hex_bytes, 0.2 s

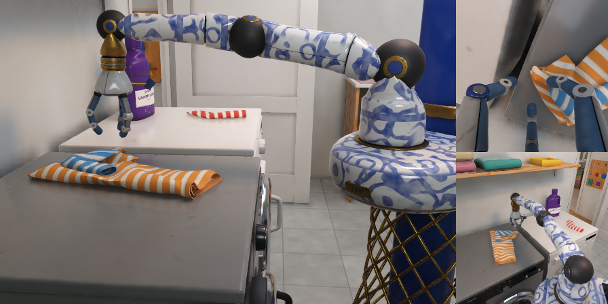R -290 259 1109, -7 100 1, -21 -1 -98, 56, tips 0 -36 147, 31 18 147, -32 18 147. Camera 1181, 0 28 96, 100 1 0

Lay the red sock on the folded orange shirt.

80680483780080080099E800800800800800800800800800
